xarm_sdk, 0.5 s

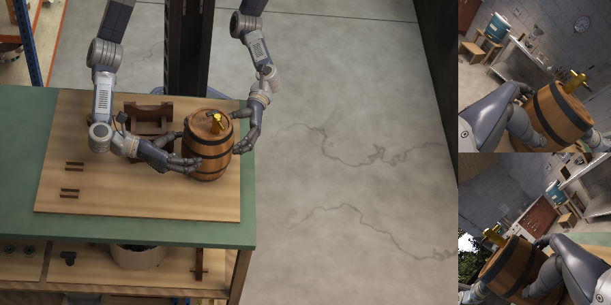R 597 -146 140, -26 95 -15, 97 26 -1, 91, tips 8 -6 123, 23 100 124, 5 100 125, -10 41 62, -21 40 56. L 567 -32 135, 29 -95 -16, -96 -29 0, 91, tips 7 7 123, 20 -99 125, 3 -98 125, -13 -93 121, -27 -89 109. Base. Camera 1606 -398 1543, -56 20 -80, 22 97 9
right.set_servo_cartesian([597.5, -146.0, 139.7, -177.1, -81.5, 102.3])
right.set_gripper_position(805)
right.move_thumb(8.1, -6.0, 123.1)
right.move_index(22.8, 99.7, 124.5)
right.move_middle(4.6, 100.2, 124.8)
right.move_ring(-9.7, 41.3, 62.2)
right.move_little(-21.0, 40.1, 56.3)
left.set_servo_cartesian([567.1, -32.4, 135.4, 178.4, -81.0, -71.6])
left.set_gripper_position(808)
left.move_thumb(6.9, 7.4, 122.5)
left.move_index(19.9, -99.2, 124.6)
left.move_middle(3.1, -98.3, 124.5)
left.move_ring(-12.8, -92.8, 121.3)
left.move_little(-27.1, -88.5, 109.3)
base.move(0.0, 0.0, 0.0)

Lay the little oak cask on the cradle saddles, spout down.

right.set_servo_cartesian([591.6, -131.7, 143.7, -178.0, -81.9, 104.5])
right.set_gripper_position(673)
right.move_thumb(15.5, 7.1, 125.5)
right.move_index(23.6, 92.1, 126.1)
right.move_middle(5.8, 92.8, 125.8)
right.move_ring(-9.8, 41.3, 62.4)
right.move_little(-20.6, 40.1, 56.3)
left.set_servo_cartesian([566.9, -47.2, 143.0, 179.3, -81.9, -73.0])
left.set_gripper_position(685)
left.move_thumb(15.1, -7.3, 125.3)
left.move_index(21.0, -92.2, 126.1)
left.move_middle(4.1, -94.4, 125.3)
left.move_ring(-12.5, -90.2, 121.6)
left.move_little(-27.9, -91.6, 107.9)
base.move(-0.1, 0.1, 0.0)
